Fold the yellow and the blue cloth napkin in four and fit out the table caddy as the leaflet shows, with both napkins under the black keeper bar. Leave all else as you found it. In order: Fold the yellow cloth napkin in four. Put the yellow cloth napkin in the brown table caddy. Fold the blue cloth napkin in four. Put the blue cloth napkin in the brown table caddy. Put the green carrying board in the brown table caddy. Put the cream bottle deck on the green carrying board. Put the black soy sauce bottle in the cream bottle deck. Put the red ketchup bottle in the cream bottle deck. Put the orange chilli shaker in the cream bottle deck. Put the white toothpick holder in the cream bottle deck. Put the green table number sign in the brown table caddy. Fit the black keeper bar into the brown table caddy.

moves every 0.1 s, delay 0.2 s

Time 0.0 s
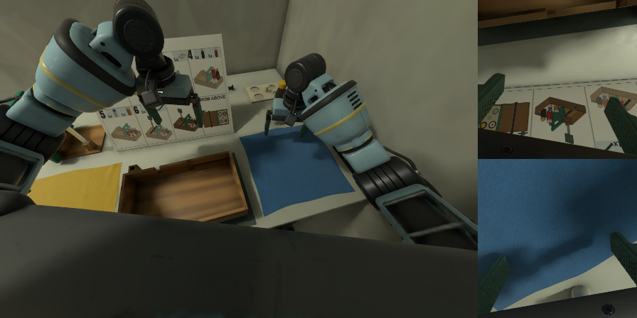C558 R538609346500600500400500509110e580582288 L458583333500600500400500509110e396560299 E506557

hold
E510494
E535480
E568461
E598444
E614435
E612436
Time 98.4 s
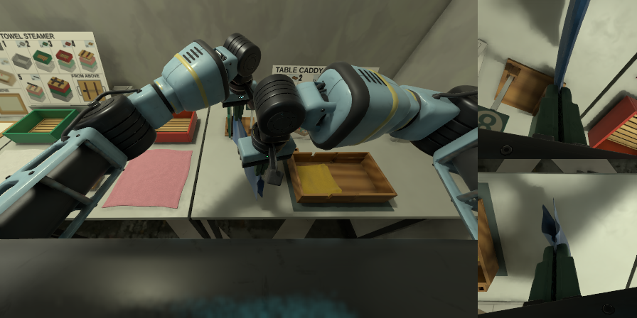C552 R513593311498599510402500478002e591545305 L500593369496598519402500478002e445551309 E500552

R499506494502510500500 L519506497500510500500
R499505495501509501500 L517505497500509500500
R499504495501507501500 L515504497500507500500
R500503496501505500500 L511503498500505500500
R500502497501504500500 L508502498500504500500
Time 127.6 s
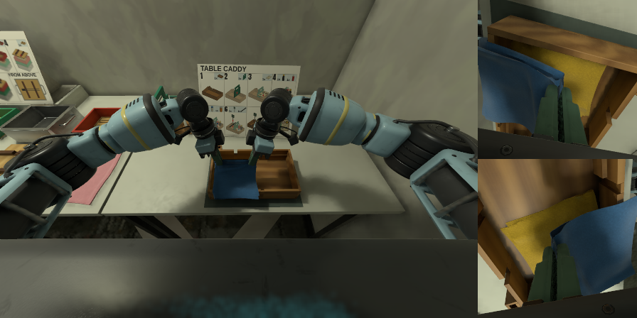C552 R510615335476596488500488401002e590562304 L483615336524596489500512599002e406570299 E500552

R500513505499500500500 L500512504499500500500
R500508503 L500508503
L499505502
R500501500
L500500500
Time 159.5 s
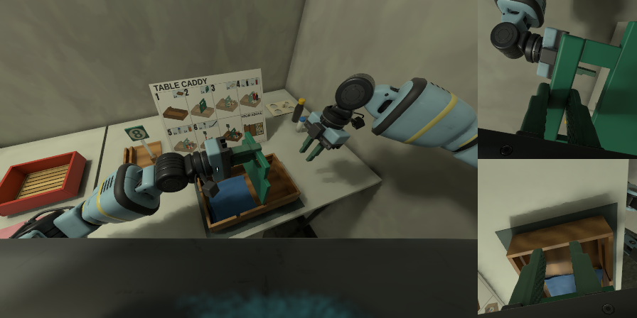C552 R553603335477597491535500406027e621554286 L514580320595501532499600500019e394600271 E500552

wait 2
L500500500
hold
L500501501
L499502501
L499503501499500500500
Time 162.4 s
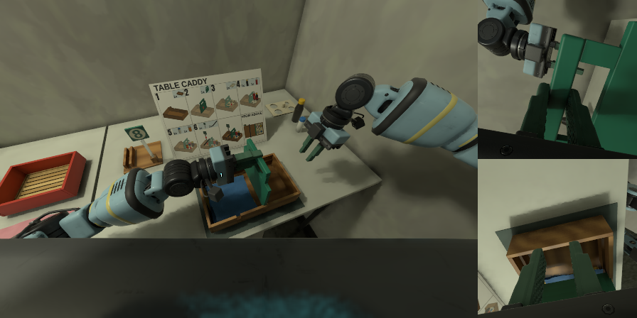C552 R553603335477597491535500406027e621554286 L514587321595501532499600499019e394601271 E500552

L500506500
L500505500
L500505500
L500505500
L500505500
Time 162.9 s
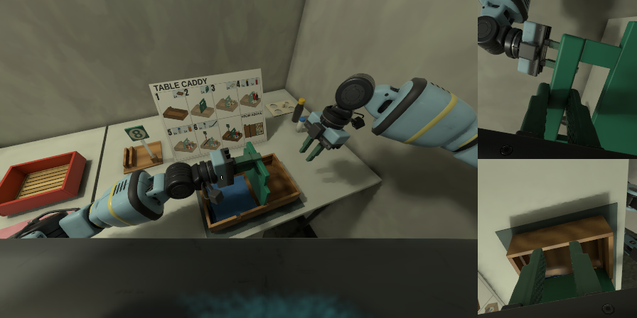C552 R553603335477597491535500406027e621554286 L514590321595501532500600499019e393600271 E500552

L500505499
L501505499
L501506500
L500506500
L500505500
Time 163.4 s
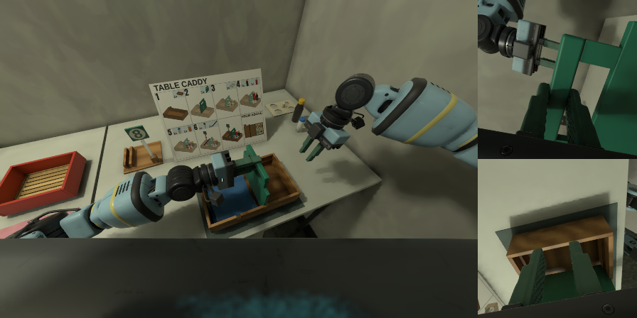C552 R553603335477597491535500406027e621554286 L514593321595501532499600499019e393600271 E500552

L500505500
L501506500
L500506500
L500506500
L500500501500500500500
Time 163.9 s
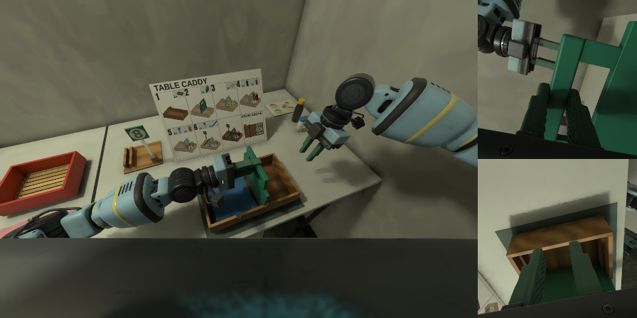C552 R553603335477597491535500406027e621554286 L514595321595500532500600500019e392599272 E500552

hold
L500500500
hold
hold
hold
L500500500499500501500
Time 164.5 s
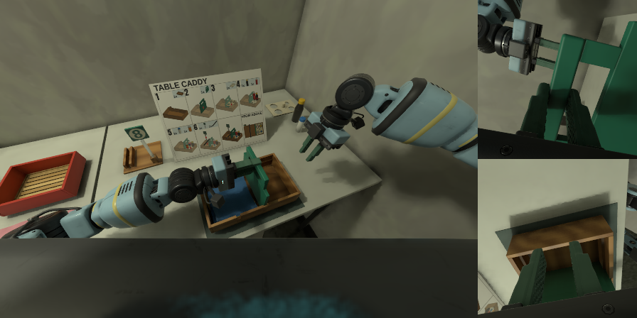C552 R553603335477597491535500406027e621554286 L514595321595500532500600500019e392599271 E500552

hold
L500500500499500500506
hold
L500501499500500500514
L500501499500500500508
L499500500
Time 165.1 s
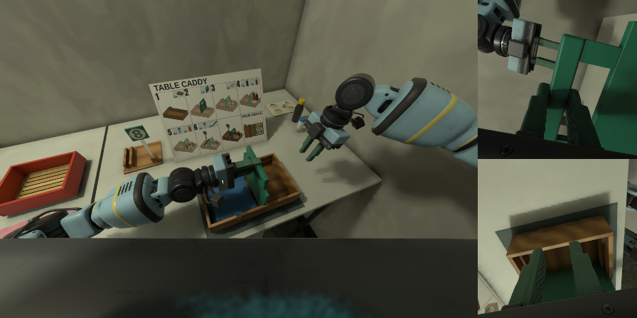C552 R553603335477597491535500406027e621554286 L514595321595501532499600499026e393599271 E500552

L494500499
L489500496500500500504
L483500494
L479499493
L478497493
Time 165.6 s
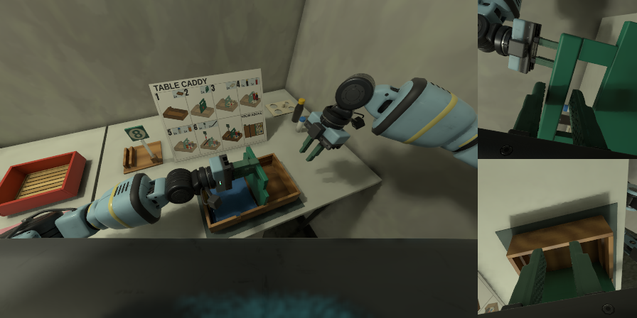C552 R553603335477597491535500406027e621554286 L510595319595501532499600499031e388596270 E500552

L479495493
L484496495
L491497496
hold
L499499499
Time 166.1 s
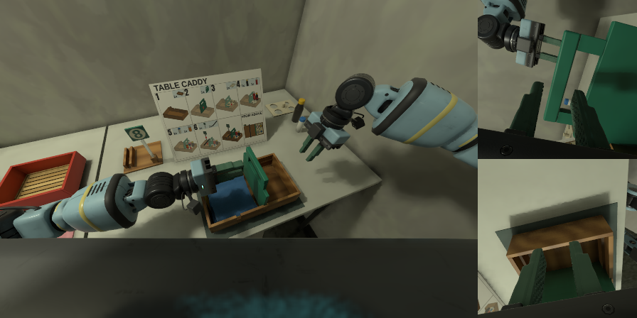C552 R553603335477597491535500406027e621554286 L501594317595501533499600499031e378586268 E500552

hold
L500500500
L500500500
R500499503 L495499499499500503500
R499498506501500499504 L488497498499500506500
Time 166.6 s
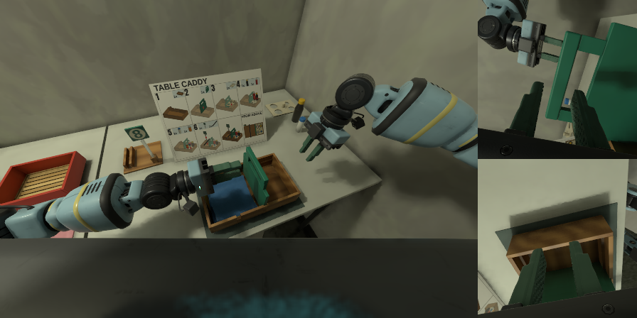C552 R553603335477597491535500406027e621554286 L500593316595501532499600499031e378586268 E500552

R498497510501500498500 L481495497499500510500
R498496512501500497500 L476493496498500513500
R497495513501500497500 L474492495498501514500
R496495514501500497500 L474492495498501514504
R496495514501500497500 L474493495498501515500
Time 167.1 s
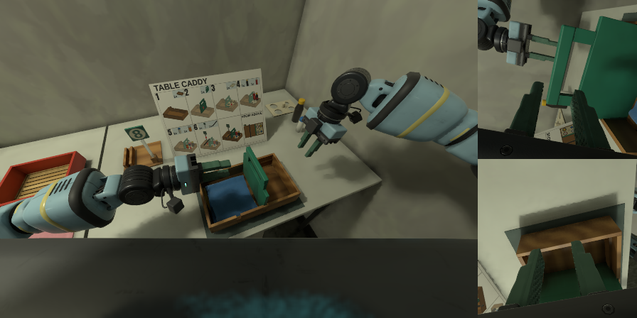C552 R553601341481598493535500406031e617553290 L490590314593520532480598496031e369577263 E500552

R497495514501500497500 L474492494498501515497
R498495514501500497503 L474491495498501514500
R498496513501500497500 L474491495498501514500
R498496513501500497496 L473492496498501514500
R498495513502500497500 L473493496498500514500
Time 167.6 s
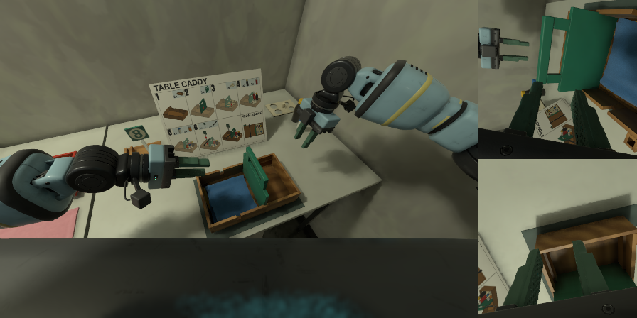C552 R551599348486599494535500406034e611551295 L475586311584545529455589493032e361562258 E500552

R497495513 L473493496498500515500
R498496512501500498500 L473494496498501515505
R499498510501500497500 L474497496497502514500
R499498509 L474499495496503514500
R498498508501500499500 L475499495496503514500
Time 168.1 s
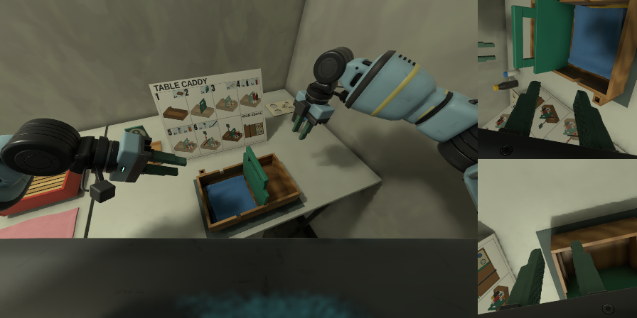C552 R550597355491600496535500406030e605549299 L461583309569567526432573490037e358553253 E500552

R499498507501501498504 L476499495497503513500
R499499507 L476500494497504513500
R499499508501500498500 L476500494496504514504
R499500507 L476500494496503514500e500492502
R499499507e494495503 L475500495496503514500
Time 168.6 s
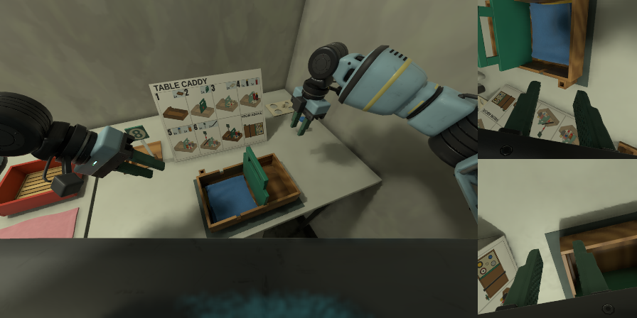C552 R549596359494600498535500406034e601548301 L447582305551584517416553491041e357550252 E500552

R498499507500500498500 L474500495497503514500
R498498507501500498503 L475500495497503514500
R499500507501500498500 L474500495496503514500
R499499507501500498497 L475498496496503514504
R499499507 L475499496497503514500
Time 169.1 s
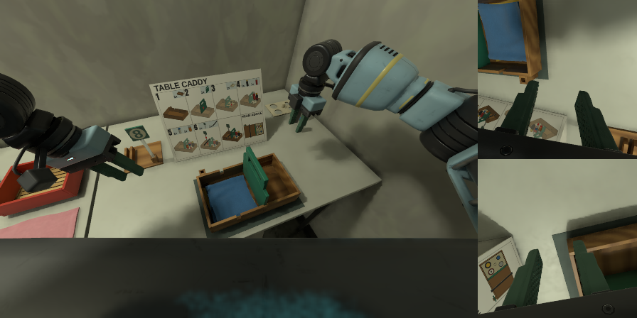C552 R548595363497600499535500406037e597547303 L433582303528596508405529493041e358547252 E500552

R499500506501500499500 L475500495497503514500
R498500506501500498500 L477500496497503513500
R499499505 L480499497497503511500
R499499504 L485499498498502508500
R500499503 L489499499498501506500
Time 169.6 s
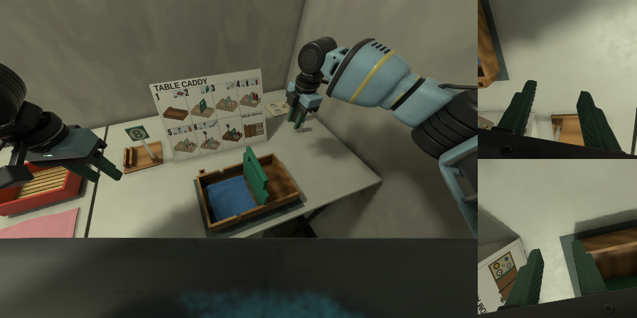C552 R548595366500600500535500406032e594546305 L420582300505600502400505498045e358546254 E500552

L494500499499500503503
L499500500500500501500
L500500500500500500495
hold
hold
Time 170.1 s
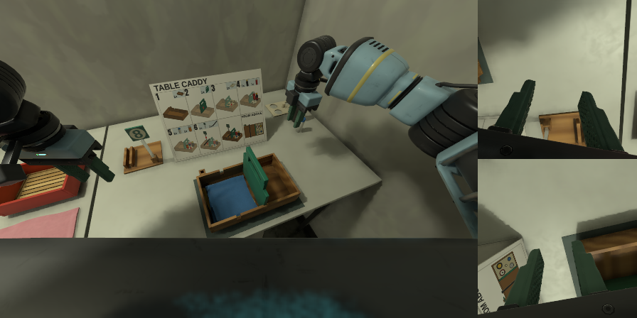C552 R548595367500600500535500406032e593546305 L418582300500600500400500499043e358546254 E500552

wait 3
R501500500 B500500501
R502500500 B500500502
R503500499500501499500 B499500503
R503500499 B499499503
R504500499500501500500 B499499504
R506500499 B499499506
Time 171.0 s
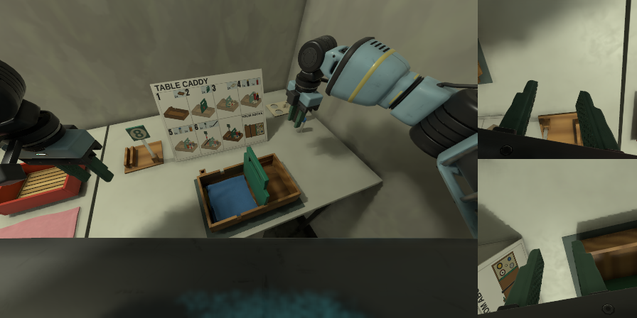C552 R548595367500600500534500406032e594546304 L417582300500600500400500499043e358546254 E500552

R506500499500501500500 B499500507
R506500499500502500500 B499500507
R507500498 B499499508
R509500498500502500500 B498499509
R510500498500502500500 B498499510
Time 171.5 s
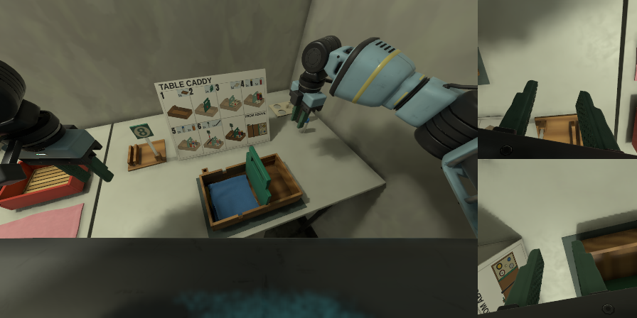C552 R552595366500600500532500405032e596546304 L418582300500600500400500499043e358546254 E500552

R510500497500502500500 B498499511
R510500497500502500500 B498498512
R512500498500503500500 B498498512
R513500497500503500500 B498499513
R513500496500503500500 B498499514
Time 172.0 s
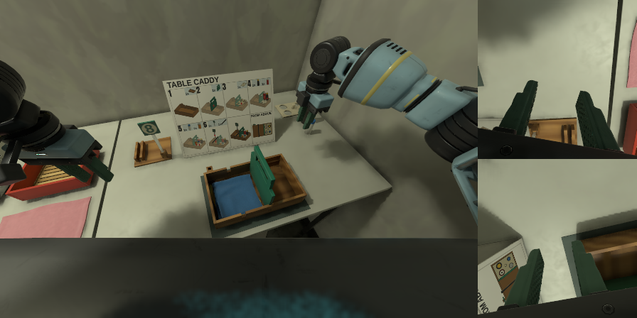C552 R557595365500600500528500404032e601546301 L418582300500600500400500499043e358546253 E500552

R513500496500503500500 B497498515
R513500496500503500500 B497498516
R515500496500503500500 B497498516
R516500495500503500500e512497493 B497498517
R516500495500504500500 B497498518
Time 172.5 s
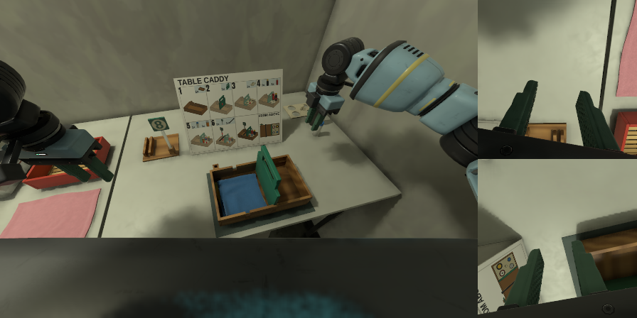C552 R564595363500600500522500403032e606547299 L417582300500600500400500499043e358546253 E500552

R516500494500504500500 B497498518
R517500494500504500500 B497498519
R518500493500504500500 B497498519
R518500493500504500500 B497498520
R518500492500504500500 B496498521
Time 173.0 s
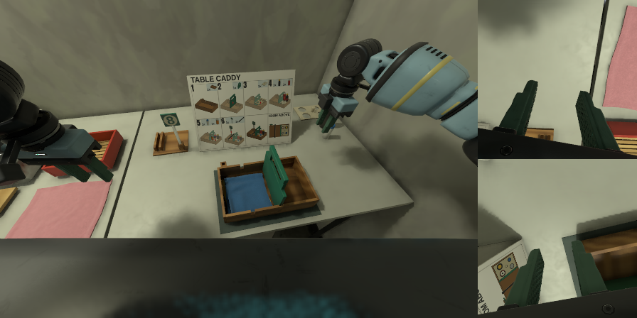C552 R574595359500600500515500401032e614546293 L417582300500600500400500499043e358546254 E500552

R518500492499504500500 B496498522
R519500491500504500500 B496498522
R519500491500504500500 B496497522
R519500491500505500500 B496497522
R519500490500505500500 B496497523
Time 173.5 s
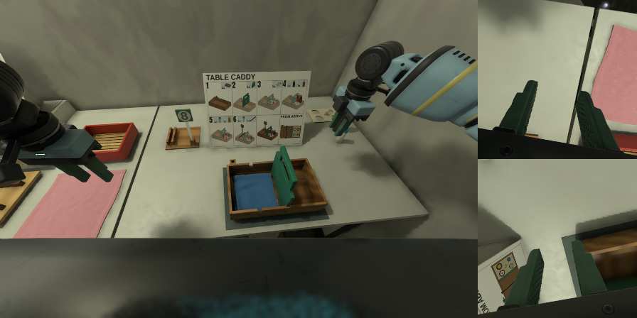C552 R583595355500600500508500400032e620547288 L417582300500600500400500499043e358546253 E500552

R520500489500505500500 B496498523
R519500489500504500500e513497486 B496498524
R519500489500504500500 B496497524
R520500488500505500500 B496497524
R521500487499505500500 B496497524
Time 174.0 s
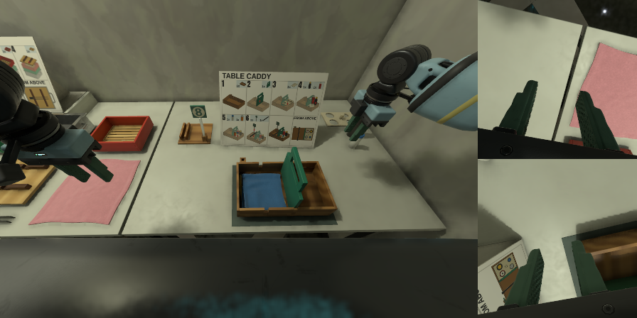C552 R595594349500600501498501400032e628546279 L418581300500600500400500499043e358546254 E500552

R519500487499505500500 B496497525
R518500487500505500500 B496497525
R519500486500505500500 B496498525
R519500485500505500500 B495498525
R519500485500505500500 B495497526
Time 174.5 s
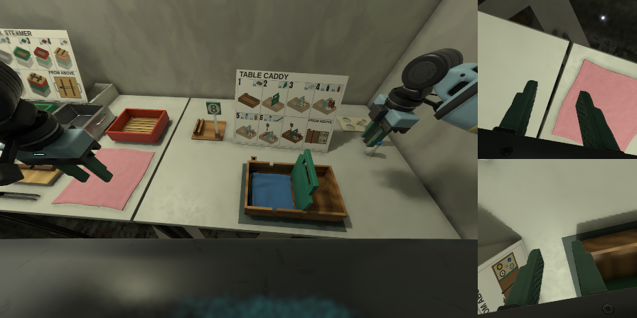C552 R605594342500600500490500401032e634546271 L418581300500600500400500499043e358546252 E500552

R519500485500505500500 B496497526
R519500485500505500500 B496497525
R518501485500505500500 B496497525
R517500484500505500500 L500500500 B496497525
R517499483500505500500 B495497525
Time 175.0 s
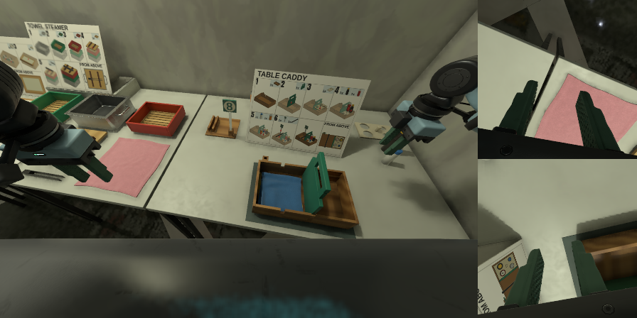C552 R615594334500600500480500402032e639546261 L417581300500600500400500499043e358546252 E500552

R517500483500505500500 B495497525
R516500483500505500500 B496497525
R516500483499505500500 B496498525
R515500484499505500500 B496498524
R514500483500505500500 B496497524
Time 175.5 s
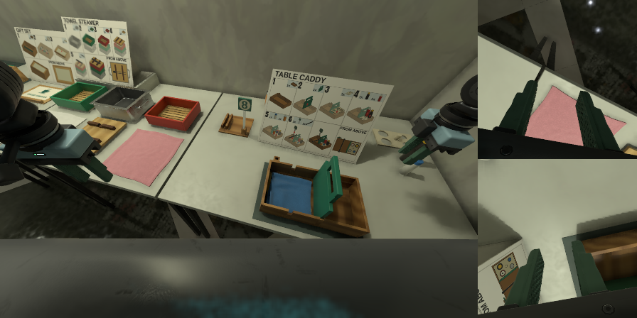C552 R624594325500600501471501404032e643546251 L418581300500600500400500499043e358546252 E500552

R514500482500505500500 B496497524
R515501482500505500500 B496497523
R514500483500504500500 B496498523
R512500483500504500500 B496498523
R511500483500505500500 B496498522
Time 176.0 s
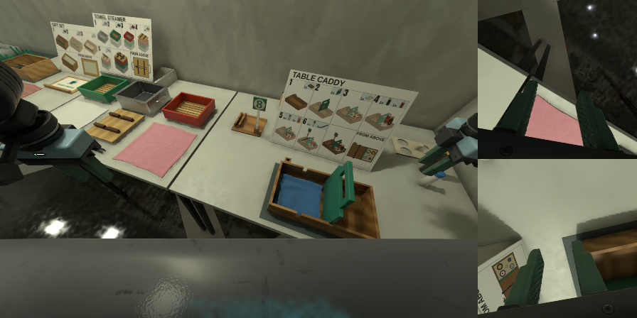C552 R632595316500600500462500407032e645545240 L418581300500600500400500499043e358546252 E500552

R512500483500505500500 B496497521
R512500484500504500500 B496497521
R511500484500504500500 B496498521
R510500484500504500500 B497498521
R509499484500504500500 B497498520
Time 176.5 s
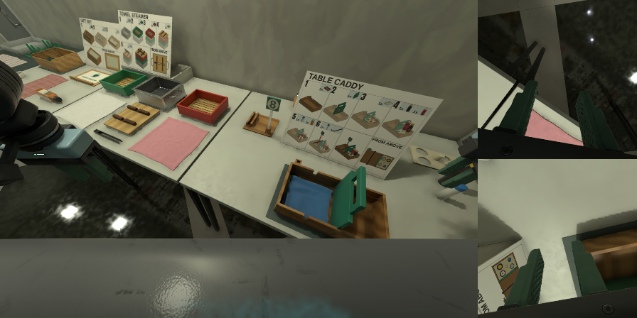C552 R638594307500600500455500411032e646543230 L417581300500600500400500499043e358546253 E500552

R509500485500504500500 B497498519
R509500485500504500500 B497498518
R508500485499503500500 B497498518
R507500486499503500500 B497498517
R507500487500503500500e499502486 B497498516
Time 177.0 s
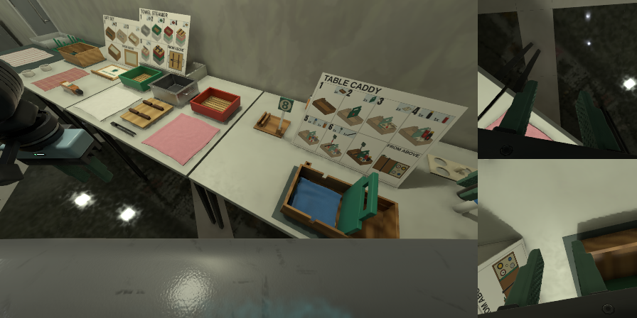C552 R644594298500600500448501415032e646542221 L418581300500600500400500499043e358546253 E500552

R507500487500503500500 B497498515
R507500487500503500500 B497498515
R506502487500503500500 B498499514
R505500489500503500500 B498499514
R504499490500502500500 B498499513
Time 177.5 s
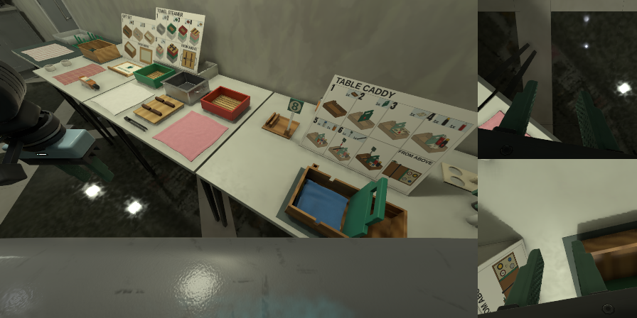C552 R647595291500600500443500418032e645543214 L417582300500600500400500499043e358546253 E500552

R504500490500502500500 B498498512
R504500490500502500500 B498499510
R504500491500502500500 B498499510
R503500492500502500500 B498499509
R502500493500502500500 B498499508
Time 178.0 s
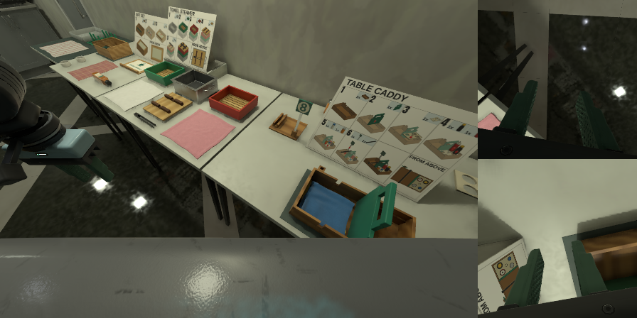C552 R650595286500600500440500420032e644542209 L417582300500600500400500499043e358546254 E500552

R503500494 B499499507
R503500495500501500500 B499499507
R502500496 B499499506
R501500496500501500500 B499500505
R501500496 B500500504
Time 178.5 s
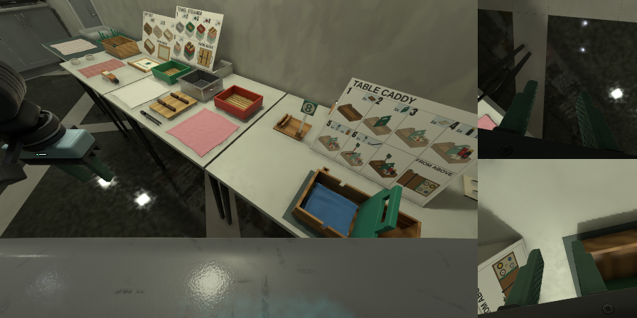C552 R651595283500600500438501422032e643542206 L418582300500600500400500499043e358546254 E500552

R501500497500501500500
B500500502
hold
R500500499
hold
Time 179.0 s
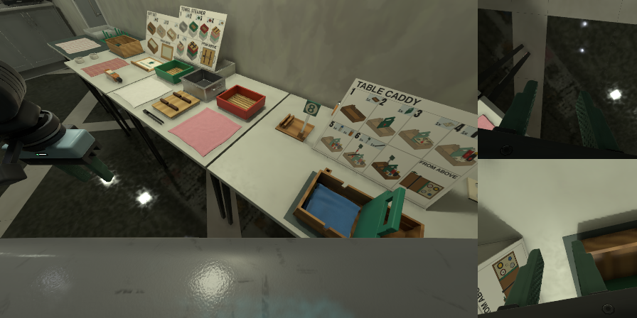C552 R652595281500600500437501423032e643542204 L418582300500600500400500499043e358546254 E500552

hold
hold
E490499
E465495
E432489
E400484
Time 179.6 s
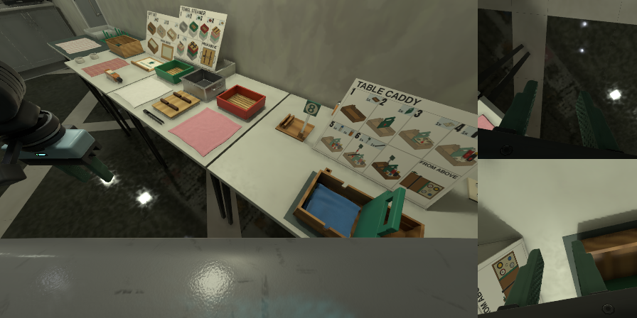C552 R651595284500600500438501421032e644542207 L416582298500600500400500496043e358546251 E499552

E380481
E376481
E390483
E420488
hold
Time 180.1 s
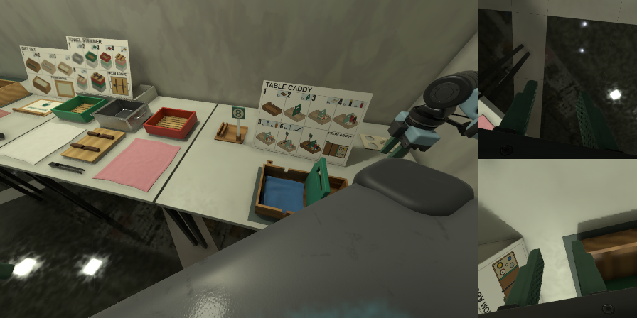C547 R602596355500600501489501401032e636543286 L395583244500600500417500445043e370547173 E467547

hold
hold
hold
hold
hold
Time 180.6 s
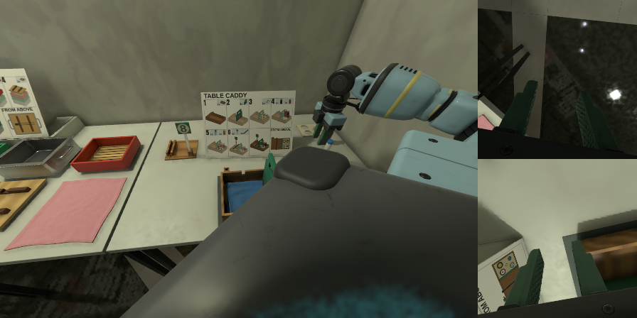C545 R573597373500600501510501401032e622544313 L395584221500600500430500428043e385548146 E455545

hold
R503500503500497500500
R506501507500494500500
R508501511500490500500
R510500514500487500500
R511500515500486500500
R511501515500486500500
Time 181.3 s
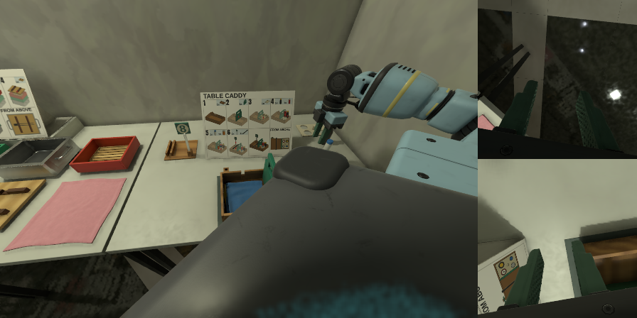C545 R576597377500600500521500402032e621544314 L395584221500600500430500428043e385548146 E455545

R512501515500486500500
R512501515500486500500
R512501515500486500500
R512501516500486500500
R511501516501486500500
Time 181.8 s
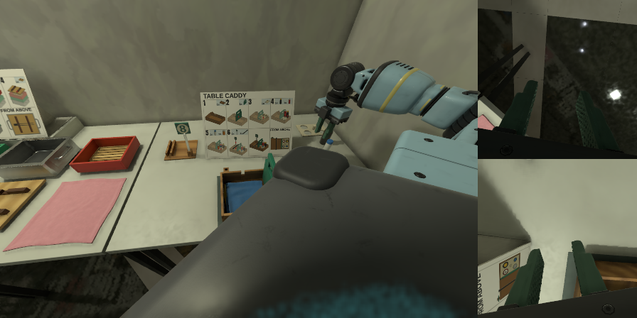C545 R582598385500600500547500411032e619544318 L395584221500600500430500428043e385548146 E455545

R511501515501486500500
R510501515500486499500
R509501514500486499500
R507502513500486500500
R505502512500486500500
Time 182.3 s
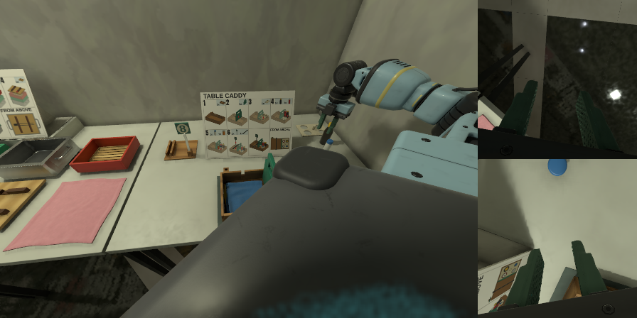C545 R588598394500600499568500427032e616544322 L395584221500600500430500428043e385548146 E455545

R503501511501486500500
R503500511501486500500
R503501511500486500500
R503502511500486500500
R503502511500486500500
